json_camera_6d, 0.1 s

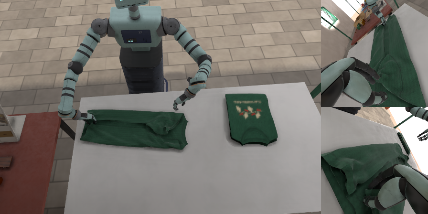R -453 104 1416, 7 63 77, 98 -19 6, 16, tips 13 24 105, 18 54 105, 3 53 106. L 113 -6 1280, 4 50 87, 88 -43 20, 28, tips 13 -19 104, 18 -60 105, 3 -60 105. Base. Camera 1284, -4 -50 -87
{"right": {"position": [-0.453, 0.104, 1.416], "rotation": [-0.179, -0.754, 0.632, 0.981, -0.186, 0.057], "gripper": 0.016, "thumb": [0.013, 0.024, 0.105], "index": [0.018, 0.054, 0.105], "middle": [0.003, 0.053, 0.106]}, "left": {"position": [0.113, -0.006, 1.280], "rotation": [-0.471, -0.756, 0.454, 0.881, -0.426, 0.204], "gripper": 0.028, "thumb": [0.013, -0.019, 0.104], "index": [0.018, -0.060, 0.105], "middle": [0.003, -0.060, 0.105]}, "base": [0.000, 0.000, 0.000]}

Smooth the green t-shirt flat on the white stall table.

{"right": {"position": [-0.453, 0.104, 1.416], "rotation": [-0.179, -0.754, 0.632, 0.981, -0.186, 0.057], "gripper": 0.007, "thumb": [0.013, 0.029, 0.105], "index": [0.018, 0.049, 0.105], "middle": [0.003, 0.047, 0.106]}, "left": {"position": [0.113, -0.005, 1.280], "rotation": [-0.471, -0.756, 0.454, 0.881, -0.426, 0.204], "gripper": 0.028, "thumb": [0.013, -0.019, 0.104], "index": [0.018, -0.060, 0.106], "middle": [0.003, -0.060, 0.106]}, "base": [0.000, 0.000, 0.000]}
